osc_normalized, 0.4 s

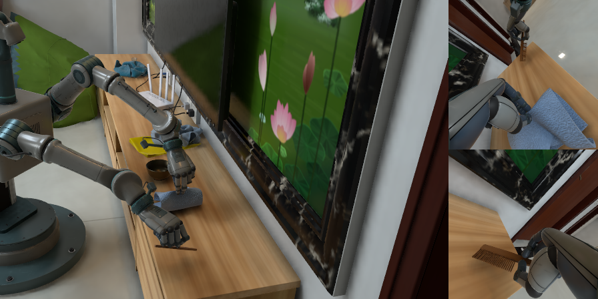R 823 -204 448, 30 -5 -95, 95 -10 31, 0, tips 18 36 104, 19 58 105, 7 32 70, -8 29 64, -17 30 57. L 684 79 444, 8 11 -99, -77 63 1, 1, tips 15 -38 123, 23 -53 120, 7 -54 124, -8 -29 64, -17 -31 56. Camera 1298 -1118 1256, -33 84 -44, 91 40 8

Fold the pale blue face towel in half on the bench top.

[0.000, 0.000, 0.000, 0.000, 0.000, 0.000, 1.00, 0.000, 0.000, 0.000, 0.000, 0.000, 0.000, 0.000, 0.000, 0.000, 0.000, 0.000, 0.000, 0.000, 0.000, 0.000, 0.120, -0.102, -0.206, 0.000, 0.000, 0.000, 1.00, 0.000, 0.000, 0.000, 0.000, 0.000, 0.000, 0.000, 0.000, 0.000, 0.000, 0.000, 0.000, 0.000, 0.000, 0.000]
